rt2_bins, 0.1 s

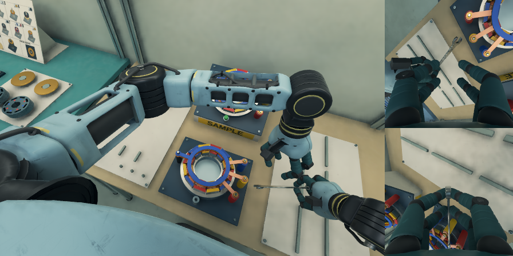R 376 -225 990, 48 18 -86, -80 -31 -51, 0, tips 19 -6 129, 19 4 130, -19 7 131, -19 -8 130. L 373 -125 1083, -14 -21 -97, 53 81 -26, 31, tips 19 24 131, 19 -23 131, -19 -24 131, -19 23 131. Base. Camera 119 24 1529, 51 21 -83, 38 -93 0

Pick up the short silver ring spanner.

0 132 131 131 133 119 136 255 128 128 128 128 128 128 128 128 128 128 128 128 128 128 128 128 128 128 185 128 128 128 128 128 128 128 128 128 128 128 128 128 128 128
